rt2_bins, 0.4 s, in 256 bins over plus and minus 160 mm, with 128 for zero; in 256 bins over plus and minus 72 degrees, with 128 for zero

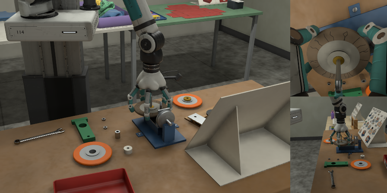R 333 437 65, 0 0 -100, 66 -75 0, 119, tips 0 -68 147, 64 -21 146, 39 54 147, -39 54 146, -65 -21 146. Camera 1439 381 664, -89 3 -45, 3 100 1

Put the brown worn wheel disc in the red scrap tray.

0 128 128 130 128 128 128 89 128 132 128 123 129 127 125 125 127 131 124 127 133 130 127
